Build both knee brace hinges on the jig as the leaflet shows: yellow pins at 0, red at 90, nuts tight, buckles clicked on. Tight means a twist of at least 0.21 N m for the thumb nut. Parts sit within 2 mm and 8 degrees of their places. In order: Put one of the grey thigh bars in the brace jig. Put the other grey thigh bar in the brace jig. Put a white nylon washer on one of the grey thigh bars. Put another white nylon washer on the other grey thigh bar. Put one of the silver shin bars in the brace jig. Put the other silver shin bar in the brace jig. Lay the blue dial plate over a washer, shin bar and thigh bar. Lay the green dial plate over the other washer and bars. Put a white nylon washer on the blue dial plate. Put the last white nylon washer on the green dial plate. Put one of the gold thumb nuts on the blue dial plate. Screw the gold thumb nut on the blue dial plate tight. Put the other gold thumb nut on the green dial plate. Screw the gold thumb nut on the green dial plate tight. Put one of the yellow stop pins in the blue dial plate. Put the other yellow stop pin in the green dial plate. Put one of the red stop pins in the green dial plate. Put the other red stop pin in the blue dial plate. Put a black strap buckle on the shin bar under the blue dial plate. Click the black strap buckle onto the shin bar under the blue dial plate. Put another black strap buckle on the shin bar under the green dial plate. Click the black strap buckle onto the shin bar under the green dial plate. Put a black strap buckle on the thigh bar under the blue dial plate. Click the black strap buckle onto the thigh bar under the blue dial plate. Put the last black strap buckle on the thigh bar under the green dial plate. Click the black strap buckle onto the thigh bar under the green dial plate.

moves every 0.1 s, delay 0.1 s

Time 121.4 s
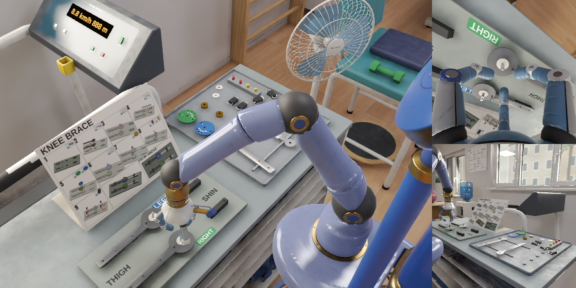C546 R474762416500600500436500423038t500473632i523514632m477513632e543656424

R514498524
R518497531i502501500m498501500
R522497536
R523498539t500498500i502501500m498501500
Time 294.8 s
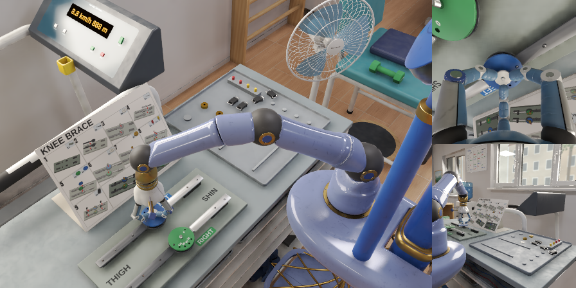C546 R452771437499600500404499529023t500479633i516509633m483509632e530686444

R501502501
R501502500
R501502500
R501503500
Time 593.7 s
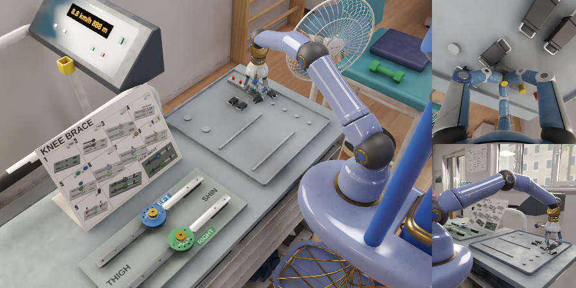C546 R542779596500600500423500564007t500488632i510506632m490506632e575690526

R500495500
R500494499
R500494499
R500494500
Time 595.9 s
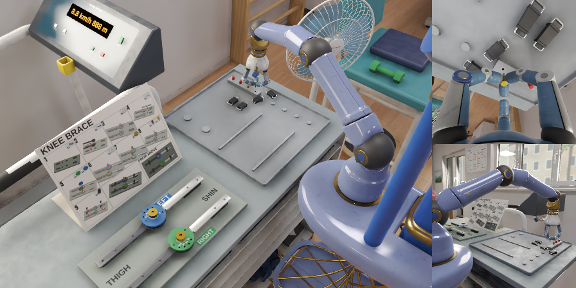C546 R541769594500600500423500564007t500488632i510506632m490506632e576684523

R492487476500498500500
R490488471500496500500
R487492466500494500500
R485496463499492500500
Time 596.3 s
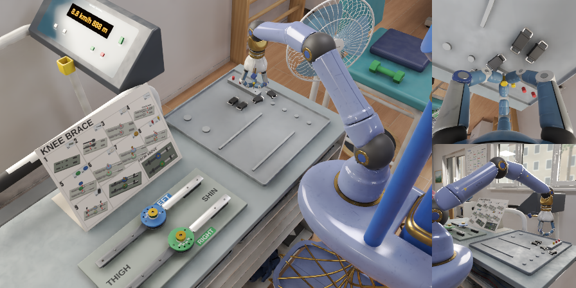C546 R538764584500600500421500562007t500488632i510506632m490506632e576675516

R484497461499492500500
R485496459500492500500
R485496459500491500500
R485496459499491499500
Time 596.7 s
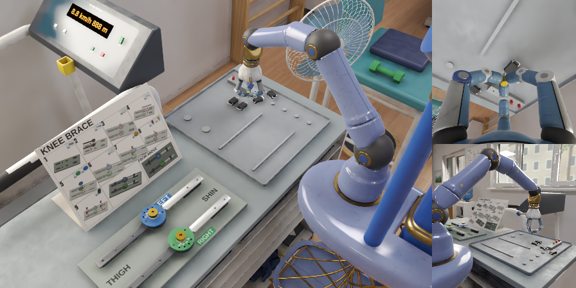C546 R531763567499600501415499552007t500488632i510506632m490506632e575666506

R484496460499491499500
R484497459499491500500
R484498459499492500500
R484498460499492500500
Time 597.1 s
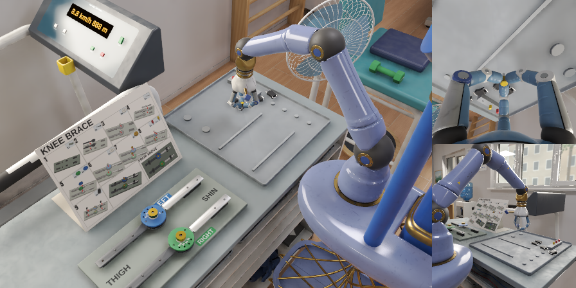C546 R524761549500600501408499540007t500488632i510506632m490506632e575661497

R484498460500491500500
R485498460500491500500
R484498460499491500500
R482498459499491500500
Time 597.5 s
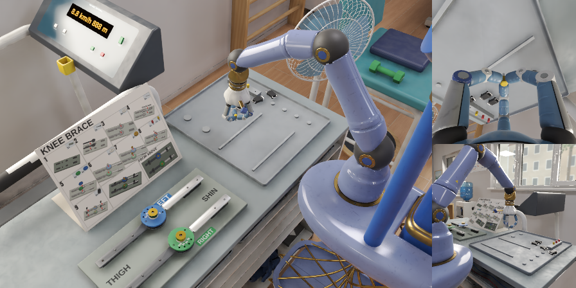C546 R518760531500600501404499527007t500488632i510506632m490506632e575657489

R482498460499492500500
R482497460500492500500
R482498462500491500500
R481499464499491500500
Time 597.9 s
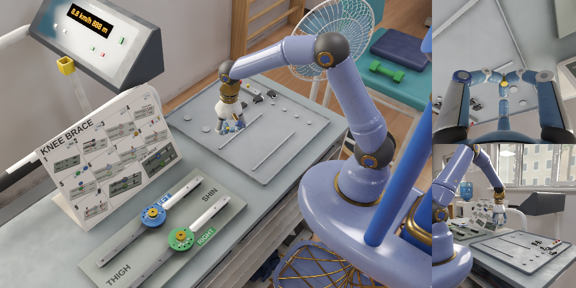C546 R510759514500600500401500515007t500488632i510506632m490506632e573656483

R480500466499492500500
R479499467500493500500e488504486
R479499467500493500500
R478500468500493500500
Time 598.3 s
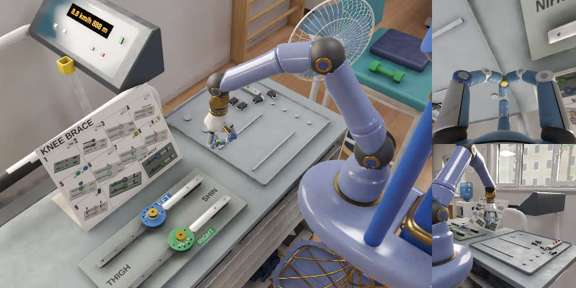C546 R501759498500600500400500502007t500488632i510506632m490506632e569657477

R479501469500493500500
R479501469499493500500
R479501469499493501500
R478501470500492501500
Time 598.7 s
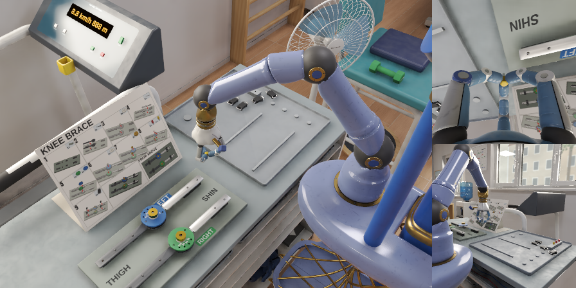C546 R491759484500600500400500492007t500488632i510506632m490506632e563660473

R478500469500492501500
R478501468500493500500
R479501469500493500500
R479500469500493501500
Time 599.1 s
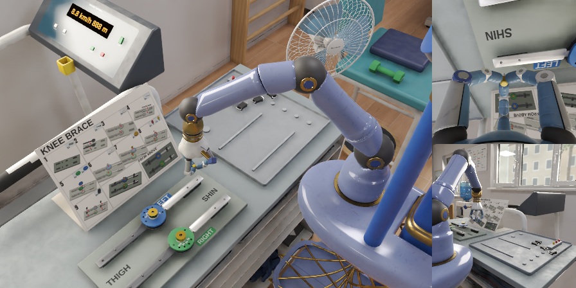C546 R482760471500600500402500480007t500488632i510506632m490506632e556665468

R478501469500493501500i495496497
R477502469500493500500
R478503470500493500500
R479503471499493501500
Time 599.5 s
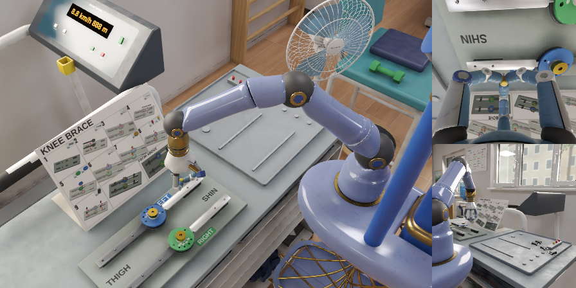C546 R472760457501600500405501470007t500488632i510505632m490506632e549673463

R481504475499494501500
R483505480500496501500
R487507484500498501500
R491509487
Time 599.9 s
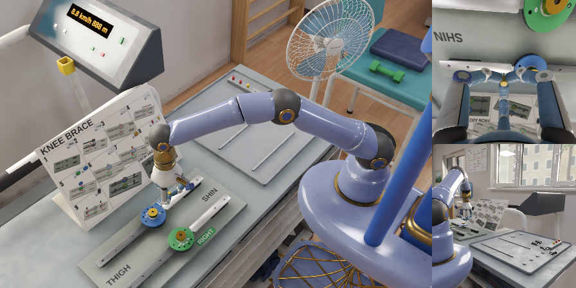C546 R463762446500600500408500462007t500488632i510505632m490506632e542683457

R492510490
R493509492
R495506494
R497504496
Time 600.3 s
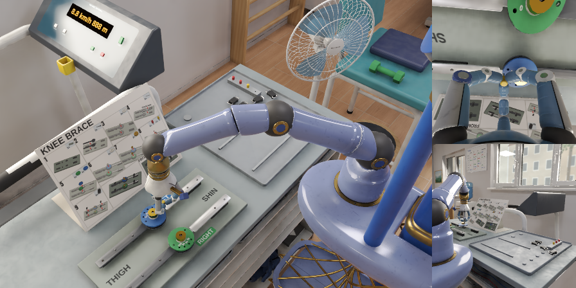C546 R460766441500600500408500461007t500488632i510505632m490506632e539690454

R499502498
hold
hold
hold
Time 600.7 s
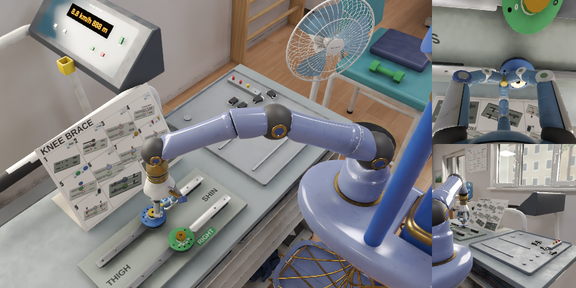C546 R459767440500600500408500461007t500488632i510505632m490506632e538691454

R500501500
R500502500
R499503500
R499503499
R499503499
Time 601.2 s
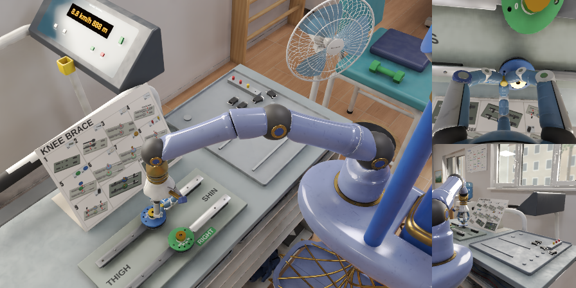C546 R459768440500600500408500461007t500488632i510505632m490506632e538692454

R500502499
R500501500
R500500500i494498496
hold
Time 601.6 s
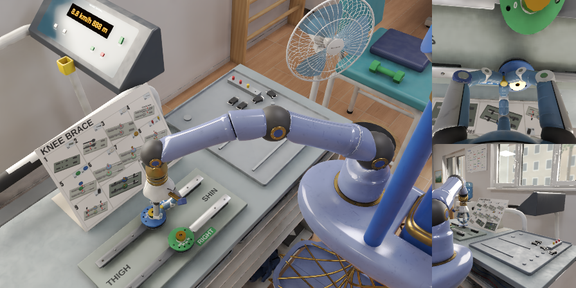C546 R459769439500600500408500461007t500488632i510505632m490506632e538692453

hold
hold
hold
R501500500
hold
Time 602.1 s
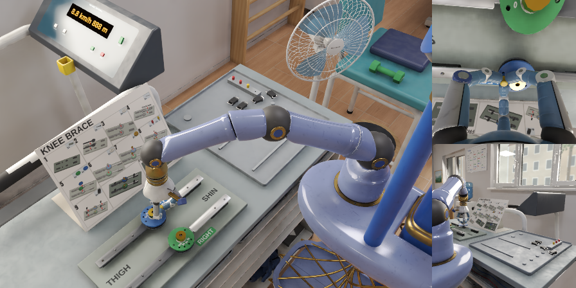C546 R459769439500600500408500461007t500488632i510506632m490506632e538692453

hold
R500501500
R500502500
R500502500
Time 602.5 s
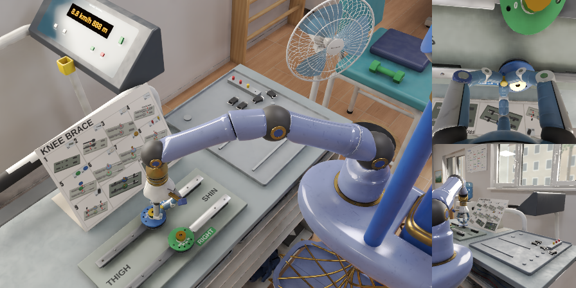C546 R459770439500600500408500461007t500488632i510506632m490506632e538692453

hold
R500501500
R500502500
R501502500
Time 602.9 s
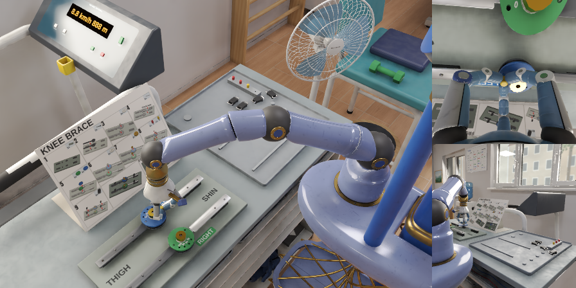C546 R459771439500600500408500461006t500489632i509505631m490505632e538693453

R501501500
R500501500t500505497i494496496m507497496
R500502500
R500502500
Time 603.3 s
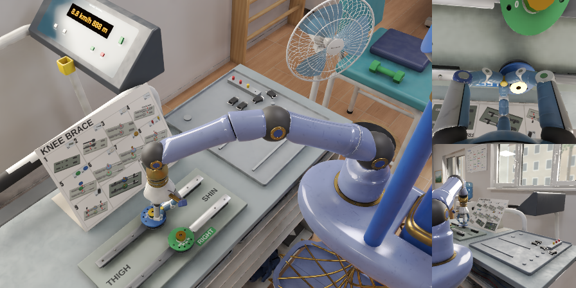C546 R459771439500600500408500461006t500489632i509505632m490505632e538693453

R500501500
R500501500
R500501500
R500502500
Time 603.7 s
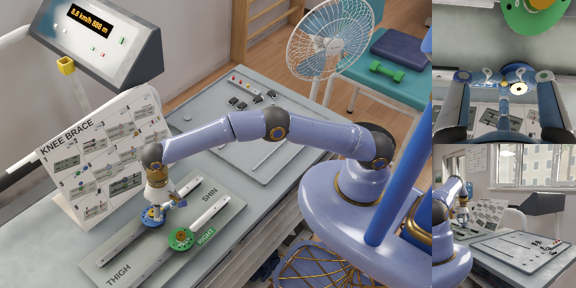C546 R459772439500600500408500461006t500489632i510505632m491505632e538693453

hold
R500501500
hold
R500501500
R500501500
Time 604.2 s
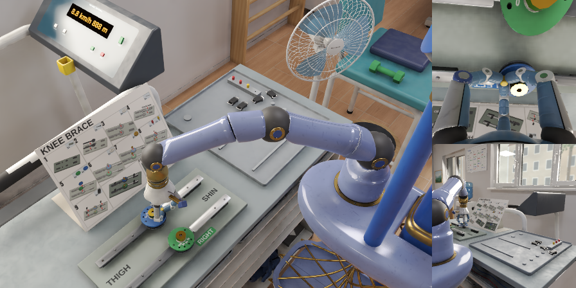C546 R459773439500600500408500461006t500489632i510505632m491505632e537693454

hold
hold
Rt500502499i496498498m503498498
Rt500499500i499500500m501500500
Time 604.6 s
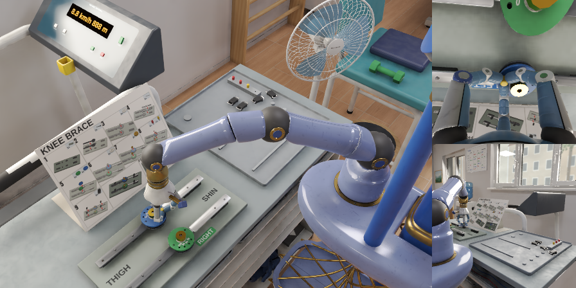C546 R459773439500600500408500461006t500489632i510505632m491505632e537693454

Ri501501500m499501500
Rt500498500i502501500m498501500
Rt500497500i503502500m497502500
Rt500495500i504503500m495503500
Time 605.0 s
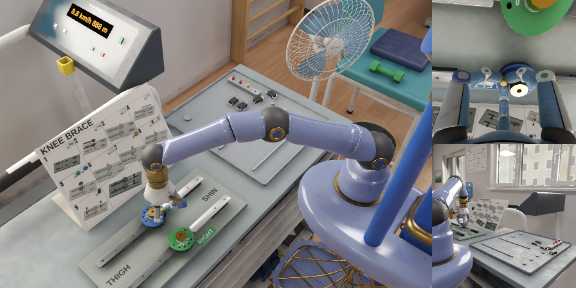C546 R459773439500600500408500461009t500487632i511506632m490506632e537693453

Ri504502500
Ri503502501
Rm499501501
hold
Rt500498500i502501500m498501500
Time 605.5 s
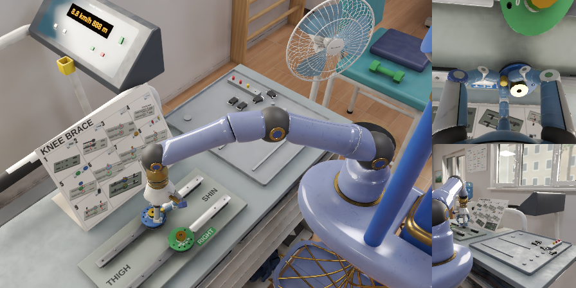C546 R459773439500600500408500461020t500482632i516509633m484509632e537693454

R500499500
Rt500498501
hold
R500498500
R500496500
R500494501
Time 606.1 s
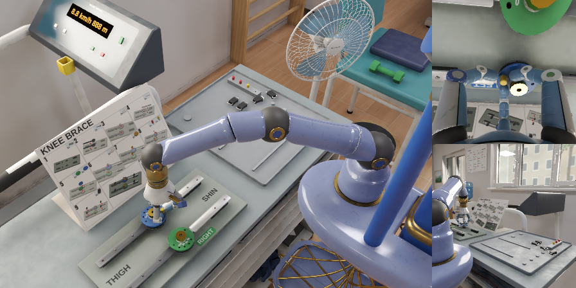C546 R459772439500600500408500461022t500481633i517510632m483510632e537693453

R500493501
R500492500
R500492500
R500493500
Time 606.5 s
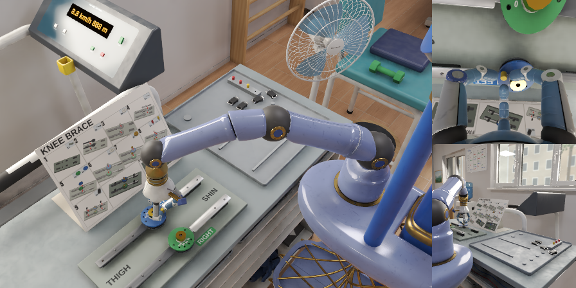C546 R459769439500600500408500461022t500481633i517510632m483510632e538692454

R500494500
R500496499
R500498499
R501499500
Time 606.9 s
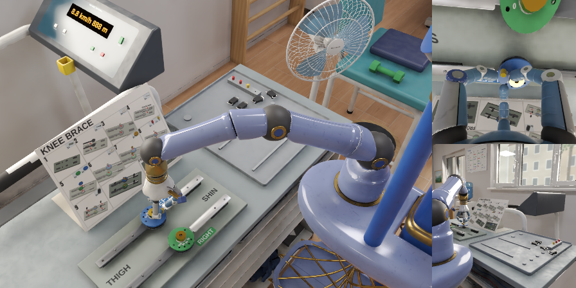C546 R459767439500600500408500461022t500481633i517510632m483510632e538692453

hold
hold
hold
R502496502
R505491505
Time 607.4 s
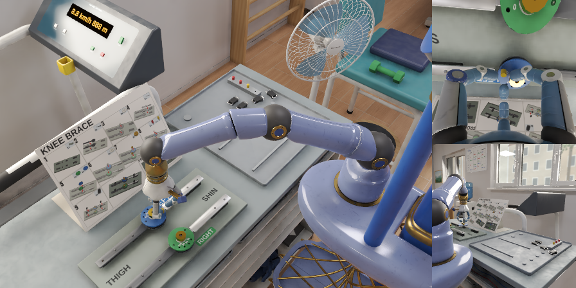C546 R459767439500600500408500461022t500481633i517510632m483510632e538692453

R508487511
R512486517500501500500
R517488524500503500500
R521492529500505499500
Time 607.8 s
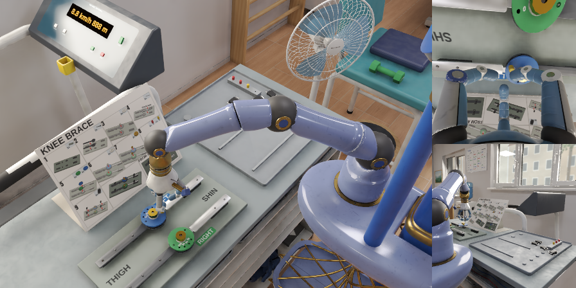C546 R462763444499600500408499462022t500481633i517510632m483510632e542684456

R524496535500506499500
R524498538500506500500
R526499538500507500500
R526498537501507499500
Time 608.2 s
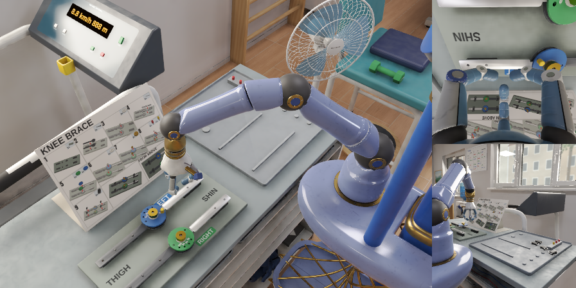C546 R472761458499600499405499469022t500481633i517510632m483510632e550672464

R525498537501507499500
R525498538500507499500
R525498538500506499500
R525498538500507499500
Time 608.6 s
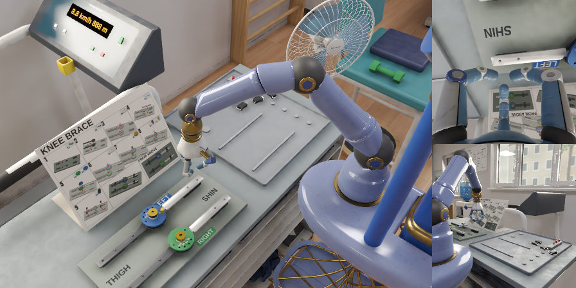C546 R483760475499600500402499480022t500481633i517510632m483510632e558664471

R525499538500507499500
R525499538500507499500
R525499539500507500500
R525499539500507500500
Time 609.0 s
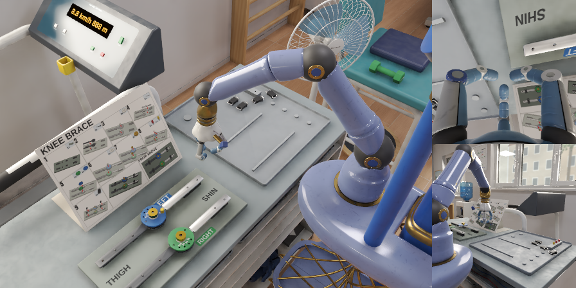C546 R494760492500600500400500490022t500481633i517510632m483510632e565659476

R524500540500507499500
R521500541501507499500
R518501541501508500500
R516502542500510500500
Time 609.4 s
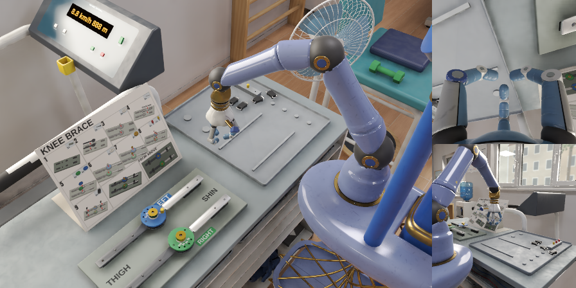C546 R504759509500600500400500501022t500481633i517510632m483510632e570657482

R515503542500510500500
R514504542500510500500
R514503543501510500500
R514504543501510500500
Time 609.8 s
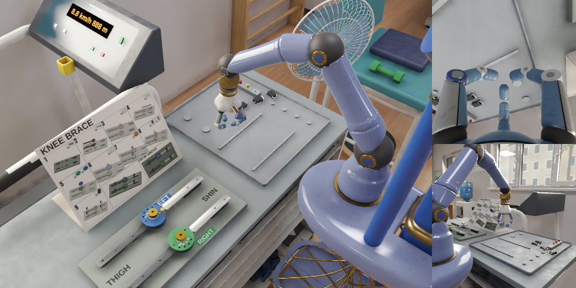C546 R511761528499600499401500516022t500481633i517510632m483510632e572659489

R513504543500510500500
R512504543500510500500
R513503543501510500500
R513502541501510500500
